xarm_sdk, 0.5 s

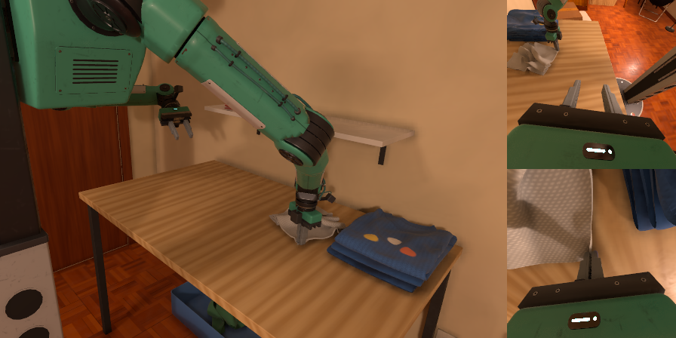R 613 -257 16, 2 5 -100, -24 -97 -5, 3. L 470 189 307, -18 -80 -58, -97 24 -3, 42. Base. Camera -224 -808 584, 69 65 -32, 69 -72 4
right.set_servo_cartesian([612.9, -256.8, 16.3, -177.2, -0.3, -14.2])
right.set_gripper_position(20)
left.set_servo_cartesian([470.3, 188.7, 306.9, -176.6, -54.8, -106.7])
left.set_gripper_position(325)
base.move(0.0, 0.0, 0.0)

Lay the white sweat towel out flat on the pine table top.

right.set_servo_cartesian([608.6, -254.5, 33.4, -178.9, -0.2, -12.3])
right.set_gripper_position(0)
left.set_servo_cartesian([470.8, 188.2, 306.8, -176.6, -54.8, -106.7])
base.move(0.0, -0.1, 0.0)
